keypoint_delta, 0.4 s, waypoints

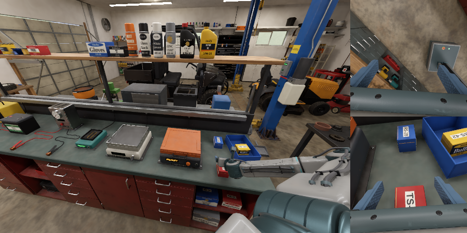R 321 657 572, 14 57 81, 99 0 -17, 94. L -729 218 -135, 0 100 0, 81 0 58, 110. Camera 753, 0 51 86, 100 0 0

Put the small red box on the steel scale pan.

R499569482 L500500499500500501500500501
